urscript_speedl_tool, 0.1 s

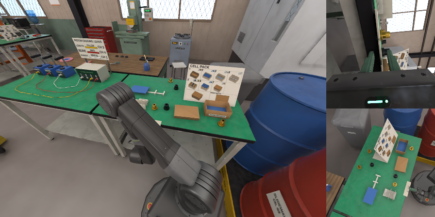R -92 600 480, 21 0 98, 0 -100 0, 30. Base. Camera 602, 0 68 73, 100 0 0

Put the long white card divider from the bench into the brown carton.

speedl(in_tool([0.000, 0.000, 0.000, 0.00, 0.00, 0.00]), a=5)
rq_move(255)
set_base([0.000, 0.000, 0.00])
